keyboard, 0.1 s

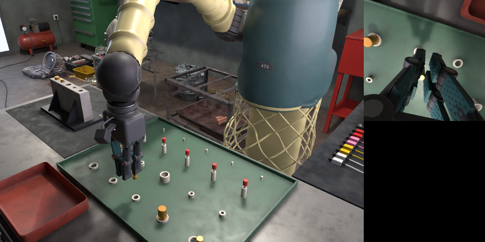R -124 428 560, 0 100 0, -73 0 68, 10. Camera 522, 0 48 88, 100 0 0

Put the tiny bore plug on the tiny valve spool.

> r1 x10
